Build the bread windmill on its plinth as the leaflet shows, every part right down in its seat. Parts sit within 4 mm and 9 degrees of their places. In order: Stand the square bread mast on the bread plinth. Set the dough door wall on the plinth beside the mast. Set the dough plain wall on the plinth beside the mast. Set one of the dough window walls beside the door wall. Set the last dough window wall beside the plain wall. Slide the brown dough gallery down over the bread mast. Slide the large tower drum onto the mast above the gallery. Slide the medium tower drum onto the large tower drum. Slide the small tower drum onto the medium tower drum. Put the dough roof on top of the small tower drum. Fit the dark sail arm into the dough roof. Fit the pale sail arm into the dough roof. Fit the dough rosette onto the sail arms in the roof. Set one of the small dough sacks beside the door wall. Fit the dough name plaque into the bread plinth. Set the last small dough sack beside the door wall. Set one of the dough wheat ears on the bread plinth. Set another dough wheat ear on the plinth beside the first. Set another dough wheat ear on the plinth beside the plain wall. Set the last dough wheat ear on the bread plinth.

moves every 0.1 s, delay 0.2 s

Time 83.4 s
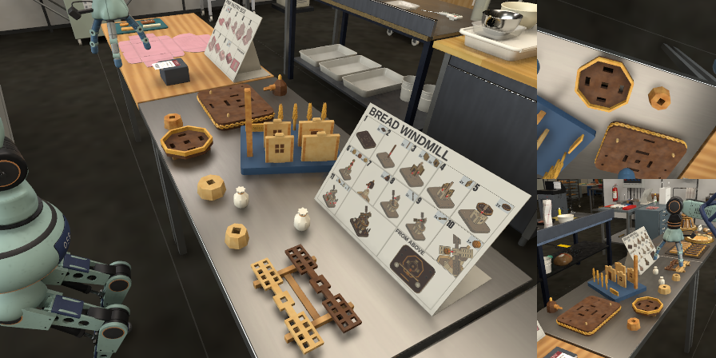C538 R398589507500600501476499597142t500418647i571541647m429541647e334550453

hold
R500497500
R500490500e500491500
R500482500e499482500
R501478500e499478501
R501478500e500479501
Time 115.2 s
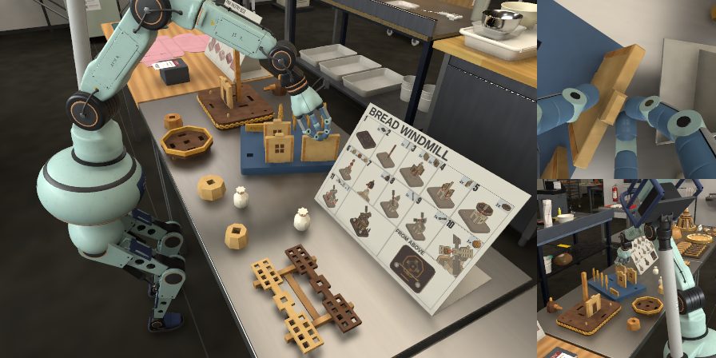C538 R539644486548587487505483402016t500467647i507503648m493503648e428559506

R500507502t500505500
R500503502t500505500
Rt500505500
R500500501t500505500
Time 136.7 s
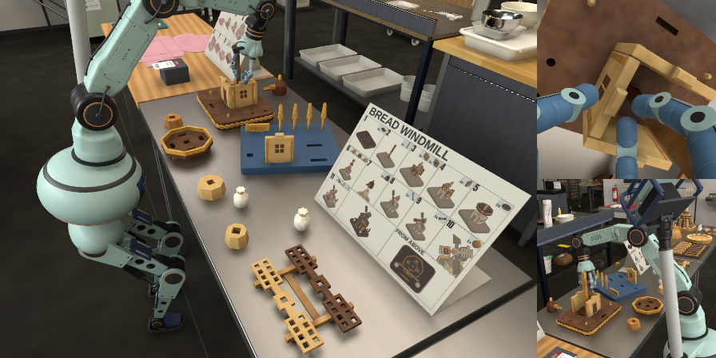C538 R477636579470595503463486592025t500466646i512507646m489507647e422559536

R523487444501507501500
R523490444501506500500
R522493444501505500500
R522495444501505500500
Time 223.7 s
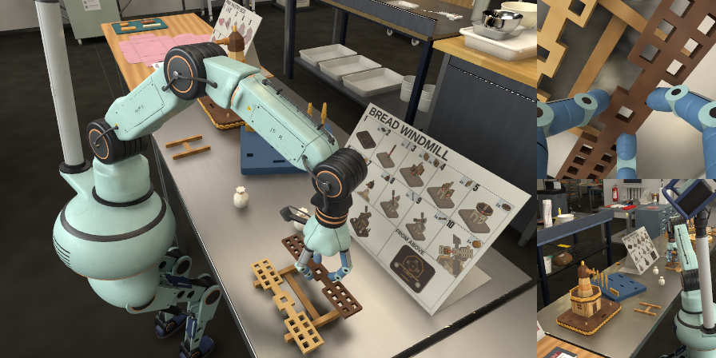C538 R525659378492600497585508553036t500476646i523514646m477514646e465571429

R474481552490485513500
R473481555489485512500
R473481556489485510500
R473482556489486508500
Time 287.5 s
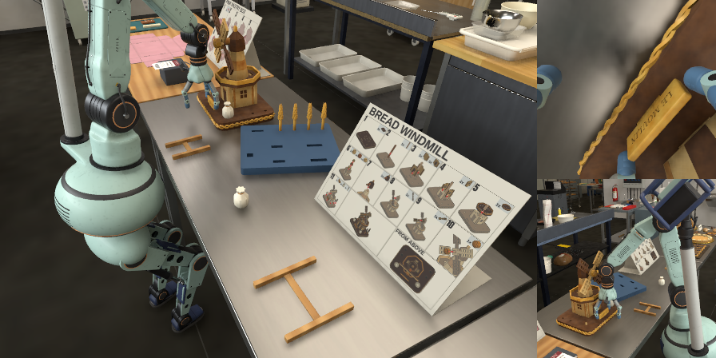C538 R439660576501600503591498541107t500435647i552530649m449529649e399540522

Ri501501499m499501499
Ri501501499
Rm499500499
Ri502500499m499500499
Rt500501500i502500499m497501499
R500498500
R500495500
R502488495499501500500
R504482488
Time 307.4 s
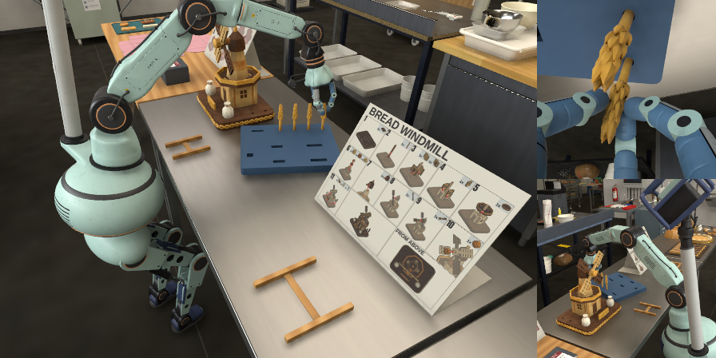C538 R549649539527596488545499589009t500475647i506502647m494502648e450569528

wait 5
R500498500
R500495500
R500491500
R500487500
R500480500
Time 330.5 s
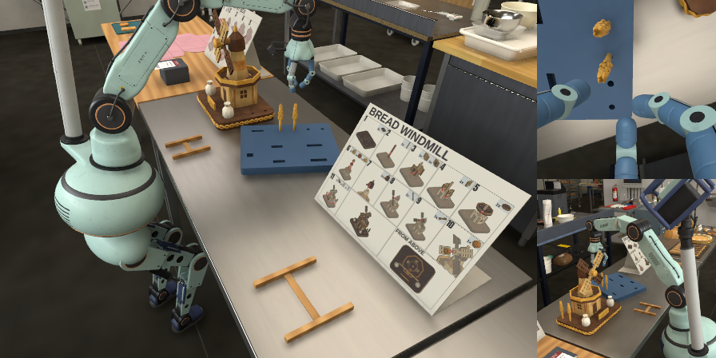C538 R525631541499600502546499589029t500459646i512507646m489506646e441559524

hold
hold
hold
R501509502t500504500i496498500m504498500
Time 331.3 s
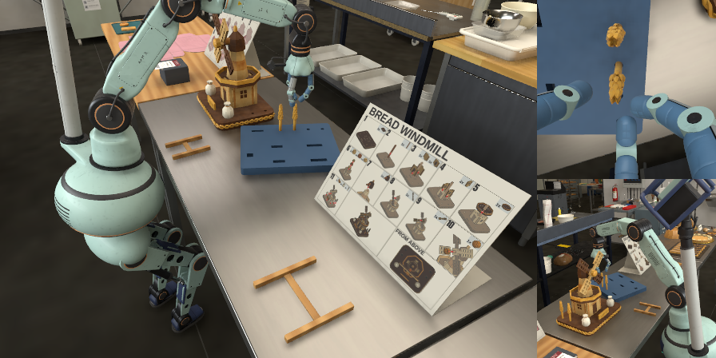C538 R524640539499600502545499589024t500462646i510505646m491505647e442560523

R500513500t500504500i496498500m504498500
R499509499t500504500
R499506498t500504500
R499503498t500504500
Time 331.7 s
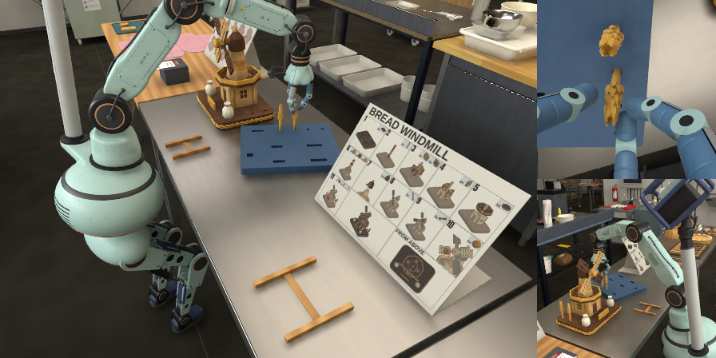C538 R524647539499600502545499589017t500466646i507504647m493503648e443561523

Rt500504500
R500500499t500504500i497499499
Rt500504500
Rt500504500
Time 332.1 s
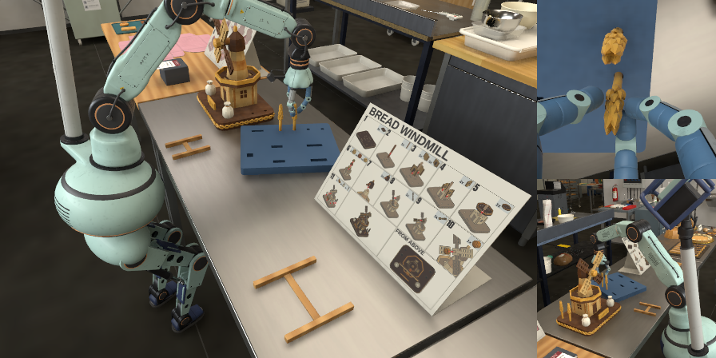C538 R524649538499600502545499589013t500471646i507503648m494503648e443561523

Rt500504501
Rt500501500i494497497m506497497
Rt500501499
Rt500503499i493496497m508496497
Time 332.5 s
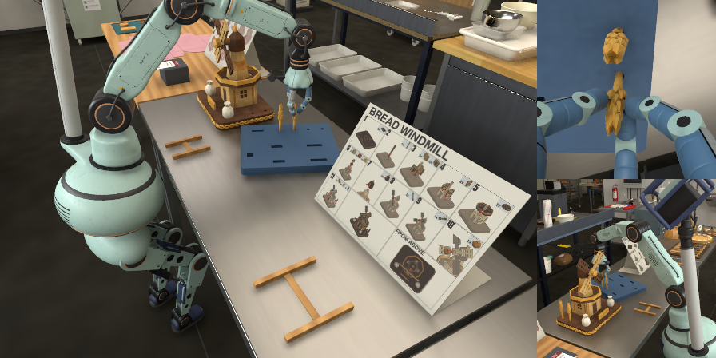C538 R524649538499600502545499589011t500475647i507503648m494503648e443561523

hold
Rt500503499
hold
R500498500
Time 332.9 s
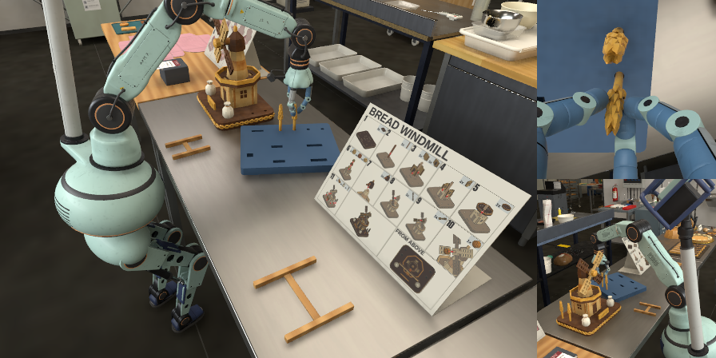C538 R524649538499600502545499589009t500475647i507502648m494502648e443561523

R500496500
R500492500
R500487500
R500479500
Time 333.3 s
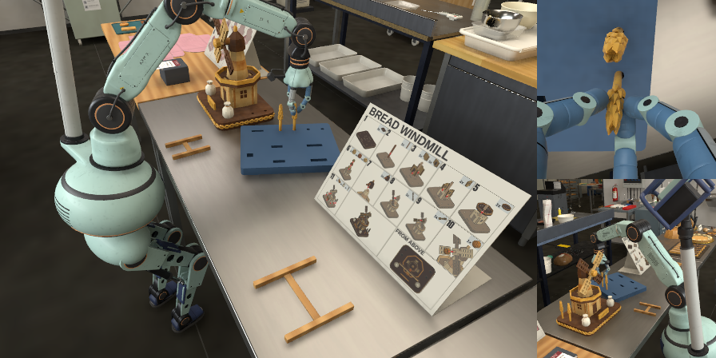C538 R524648538499600502545499589009t500475647i507502648m495502648e443561523

R500475500499500500500
R500483500
hold
R500500500
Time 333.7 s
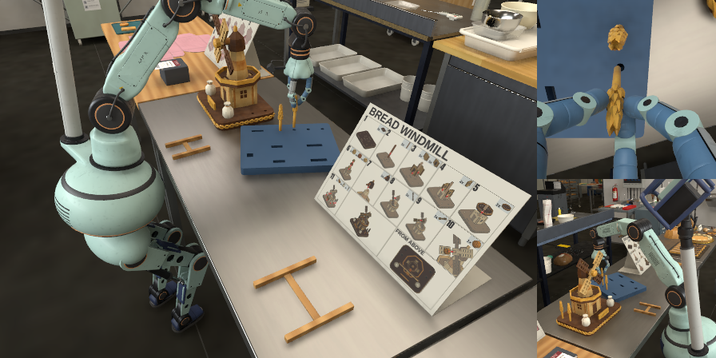C538 R524640538499600501545499589009t500475646i507502648m495502648e441559523

hold
R498499502
R490495513500503500500
R481491526500505500500
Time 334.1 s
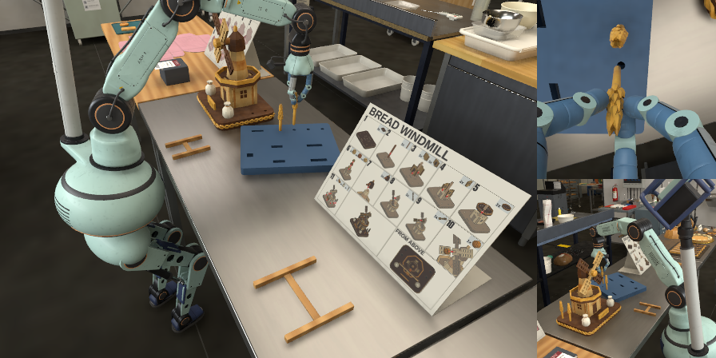C538 R524639538499600501545500589009t500475646i507502648m495502648e441559523

R473488538500506499500
R468488544500506500500
R466491545500506500500
R467496543501505500500
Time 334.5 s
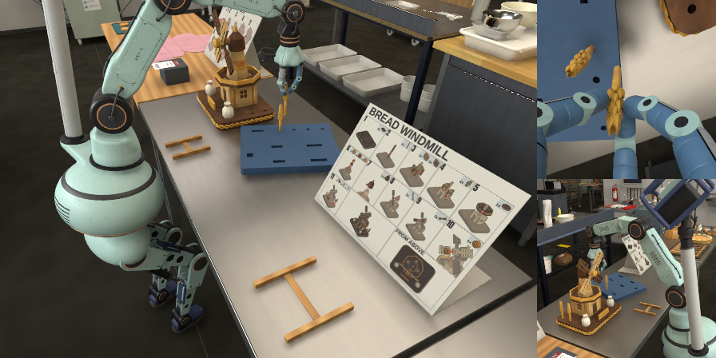C538 R515635551500600501552499586009t500475646i507502648m495502648e435555526

R472504537501505500500
R478512530501505500500
R488517517
R495519506501501501500
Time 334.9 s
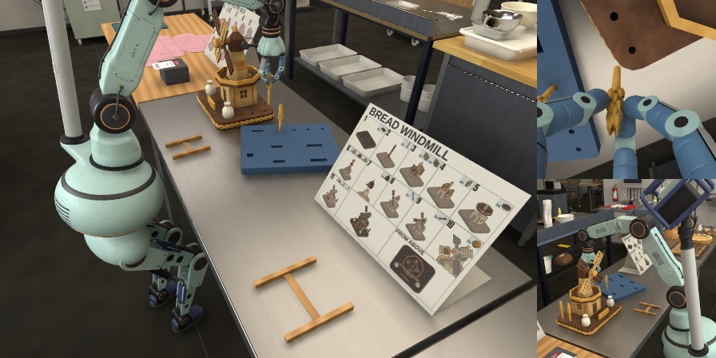C538 R502635568501600501559499581009t500475646i507502648m495502648e426551530

R499512501
R500504500
R500500500500500500500
hold
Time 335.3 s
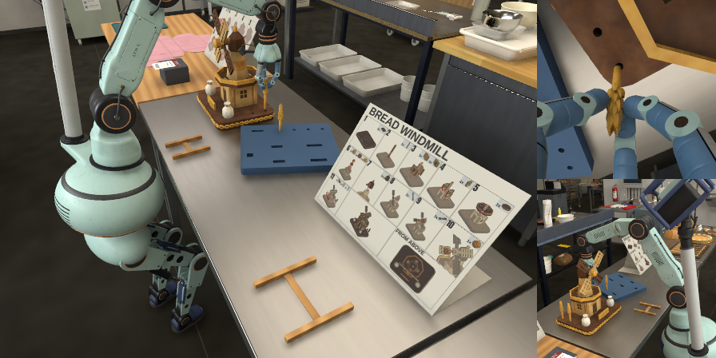C538 R499641571500600502560499580009t500475646i507502648m495502648e426552532

hold
R500501500501500499500
R499503500502500498500
R499503500
R500503500
R501504500
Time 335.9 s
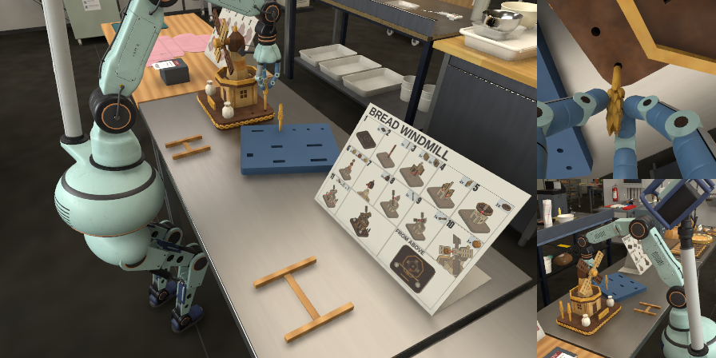C538 R499641571501600503560497580009t500475646i507502648m495502648e425551532

R500506500
R500510500
R500513500
R500509500
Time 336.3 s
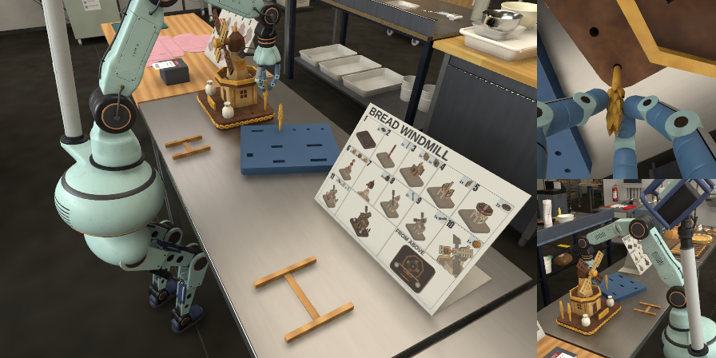C538 R499643571502600503560497580009t500475646i507502648m495502648e425552532

R500504500
hold
hold
hold
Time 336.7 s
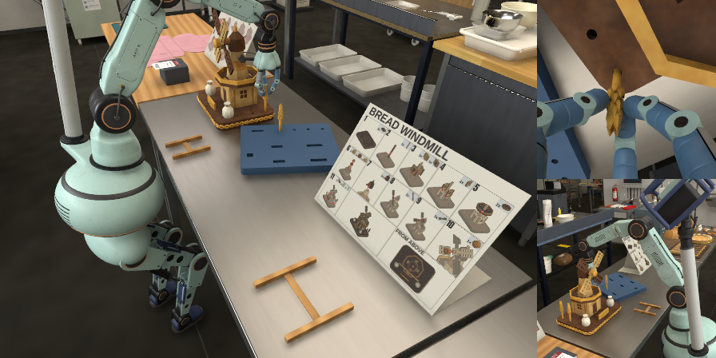C538 R499647571502600503560497580009t500475646i507502648m495502648e426552532

Rt500499500i500502500m500502500
hold
Rt500499500i500502500m500502500
Rt500499500i501501500m499501500
Rt500498500i501501500m499501500
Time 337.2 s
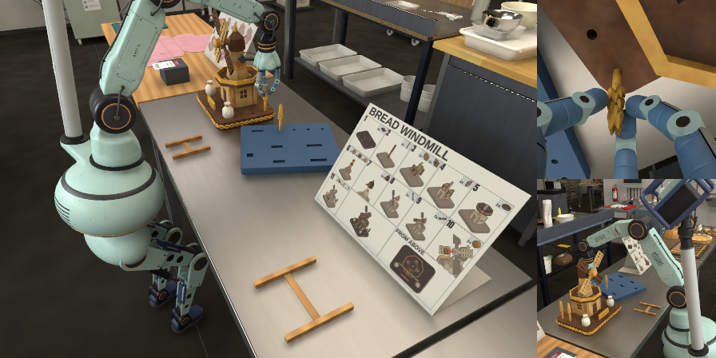C538 R499647571502600503560496580012t500474647i508504649m494503649e426552532

hold
Ri501501500m499501500
Rt500498500
Ri501501500
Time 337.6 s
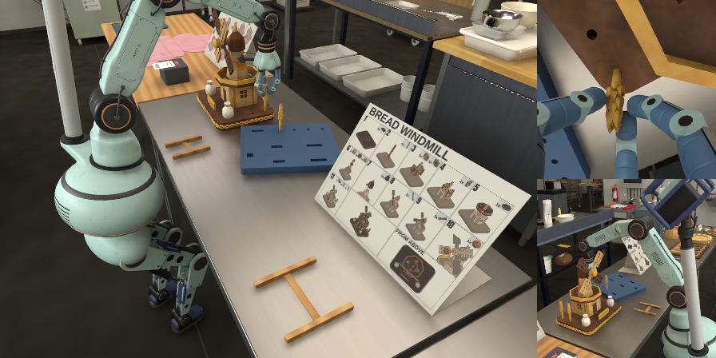C538 R499647571502600503560496580014t500472647i509504649m493504649e426552532

Rm499501500
Rt500498500i501501500
hold
Rt500498500m499500500
Rt500498500i501501500m499500500
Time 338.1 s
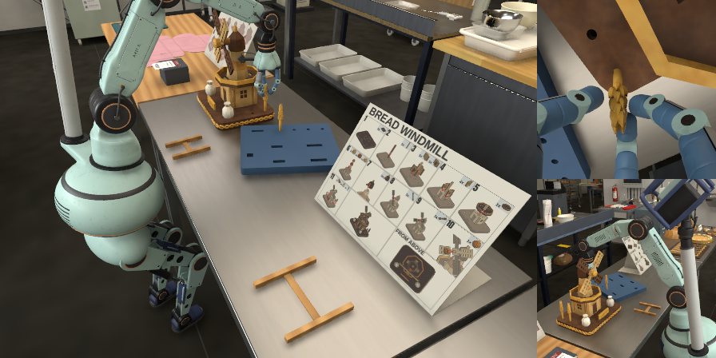C538 R499647571502600503560496580018t500470647i510506649m492505649e426552532

Rt500498500
Rt500498500m499501500
R500500501t500491500i501501498m496503499
R501498501
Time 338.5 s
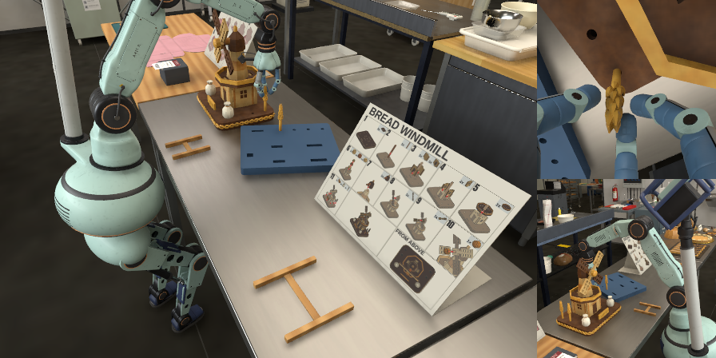C538 R499647571502600503560496580021t500468647i511506649m491505649e426552532

R501493501m497501499
R500485501m500500499
R501478497501501501500
R504473490503504502500
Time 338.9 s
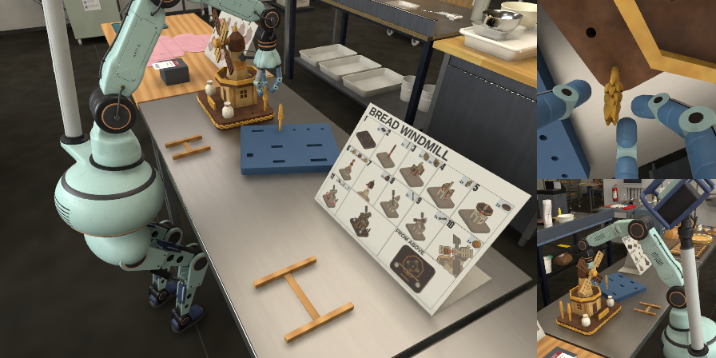C538 R500645572502600503560496580030t500459647i511507647m487507648e426552532

R509474478505507504500
R514483463507510507500
R518492453508511508500
R518500453507511508500
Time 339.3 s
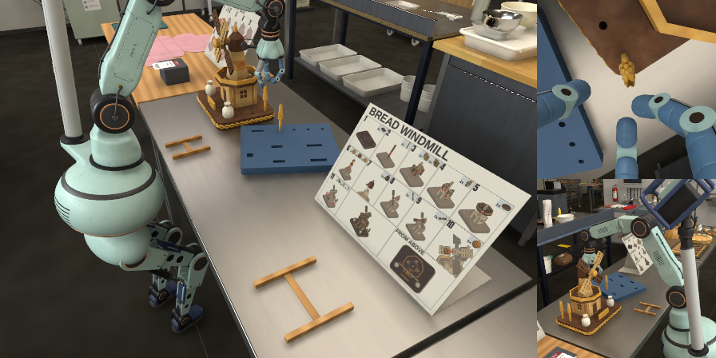C538 R502634565498600509566495575029t500459647i512507647m488507647e425550529

R516504457506510507500
R514505463505508507500
R512506468504508506500
R510506475504507506500
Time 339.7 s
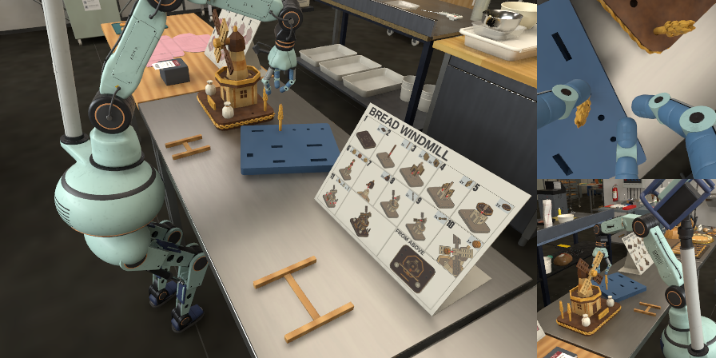C538 R509634545489597521578496562029t500459647i512507647m488507647e432552521

R506504482503506505500
R503502492
R501500498500501501500
hold
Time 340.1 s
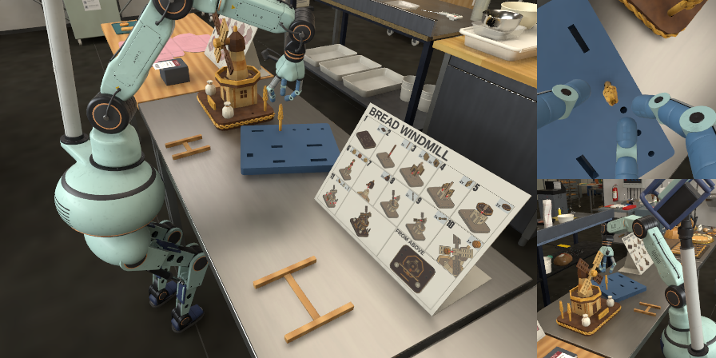C538 R513636536483595527584499554029t500459647i512507647m488507647e438556516

hold
R501511501t500505500i496497500m505497500
R502520502
R502522502t500505500i496497500m505497500
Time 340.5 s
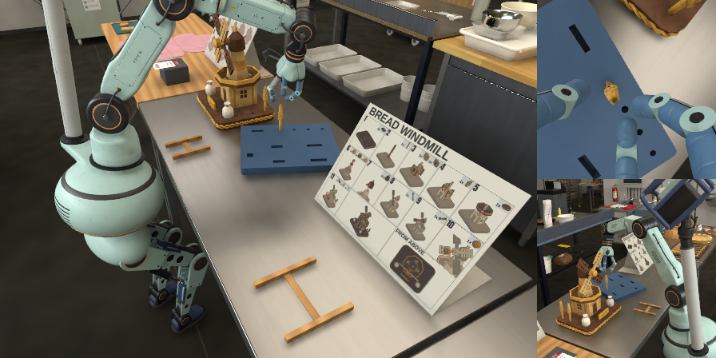C538 R513636536483595527584499554029t500459647i512507647m488507647e439556516

R501519501t500505500i495497500m505497499
R500517500t500505500i495497500
R499514500t500505500
R499510499t500505500
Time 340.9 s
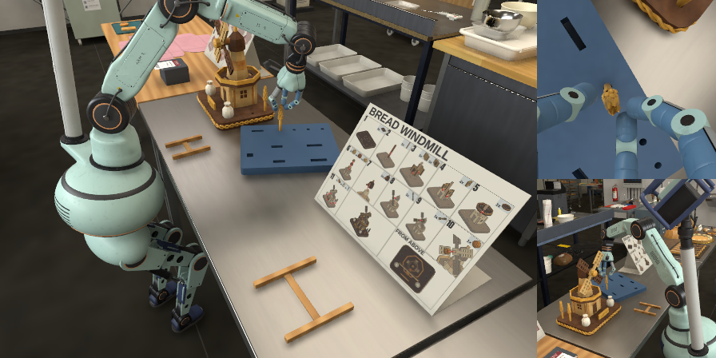C538 R514645536483595527584500554017t500466647i507504647m493504647e442558517

R498507499t500505500
R498503499t500505500
Rt500505500
R500500499t500505500
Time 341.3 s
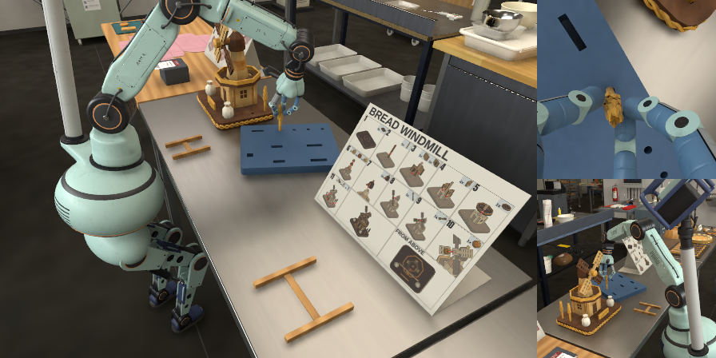C538 R513649536483595527584500554012t500472647i506502648m493503648e443559517

Rt500502499i494497497m506498497
R500500500
Rt500501499
Rt500503499i493497497m507497497
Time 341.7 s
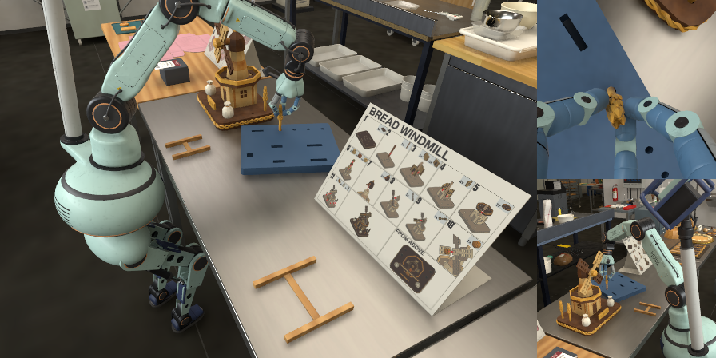C538 R513649536483595527584499554010t500475647i506503648m493503648e442559517

hold
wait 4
R500498500
R500496500
R500492500
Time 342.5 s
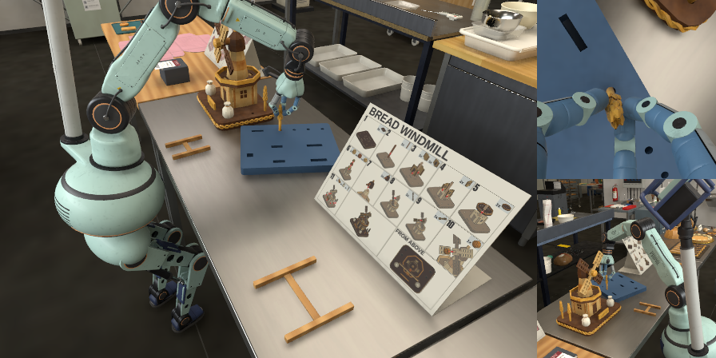C538 R513649536483595527584499554009t500475646i505502648m493502648e442559517

R500487500
R500479500
R500475500
R499484500
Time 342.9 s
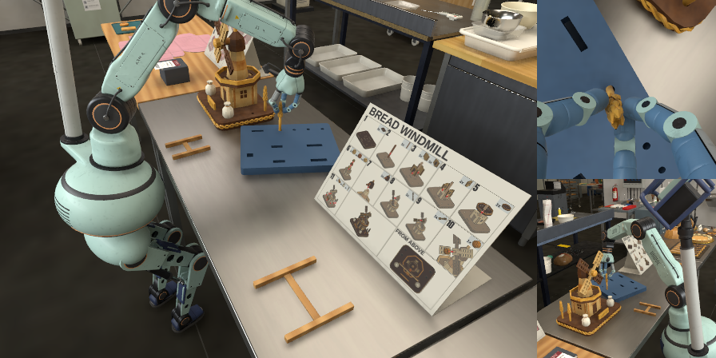C538 R513646536483595527584499554009t500475646i505502648m493502648e441558517

R500494500
hold
hold
R490496511500504500500
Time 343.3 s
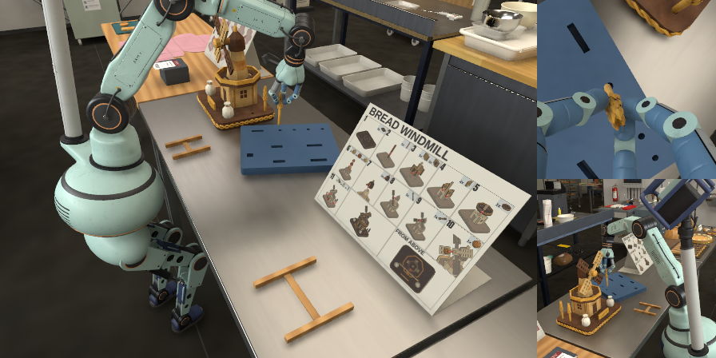C538 R513639536483595527584499554009t500475646i505502648m493502648e440557516

R479492523500509500500
R471489533499512499500
R467489538499512499500
R466492538500511500500
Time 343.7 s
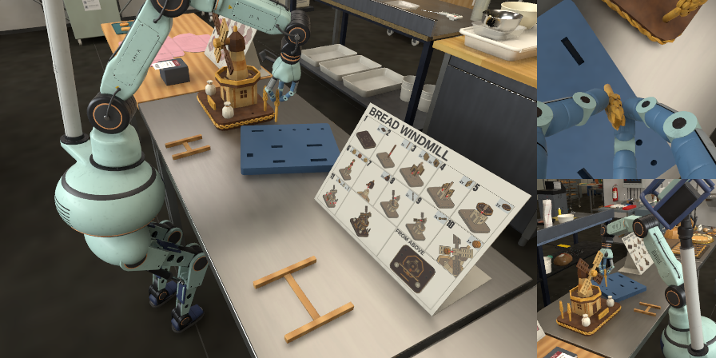C538 R509637541485595528587499549009t500475646i505502648m493502648e435554518

R468497535501511500500
R473504530500510500500
R479511524500508500500
R489516514500506500500
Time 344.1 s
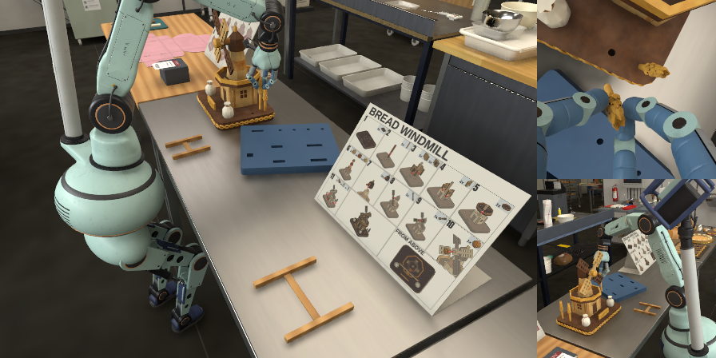C538 R494634557491595530595499532009t500475646i505502648m493502648e420546521

R496517505
R499511501
hold
hold
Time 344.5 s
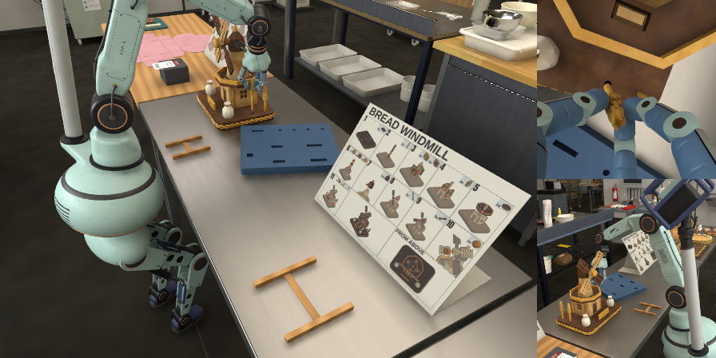C538 R489640564494595530597499523009t500475646i505502648m493502648e417545523

R500501499501501499500
R500502499501501498500
R499503499501500498500
R499503500
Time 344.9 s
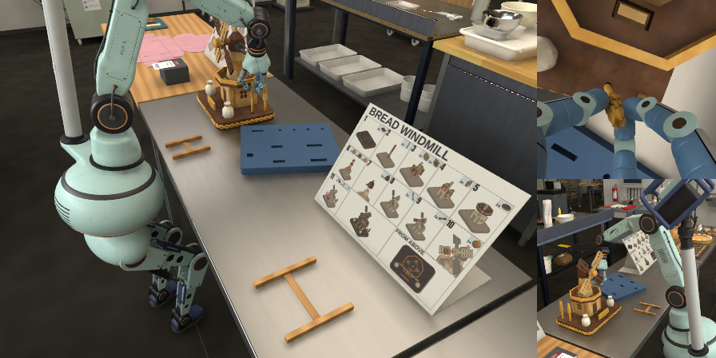C538 R489641564495595531597498523009t500475646i505502648m493502648e416545522

R500503500
R500505501
R500509500
R500513500
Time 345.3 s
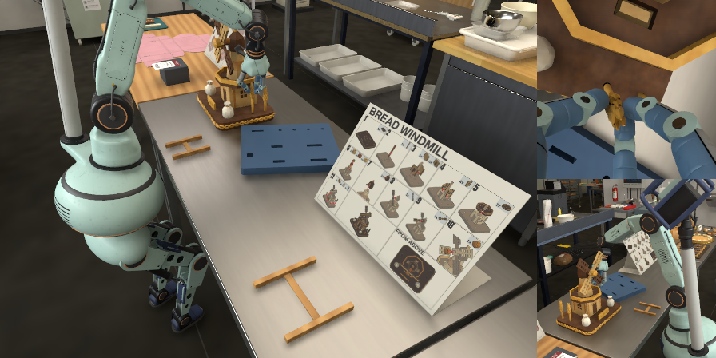C538 R488643564497595531597496523009t500475646i505502648m493502648e416545522

R500510500
R500505500
hold
hold
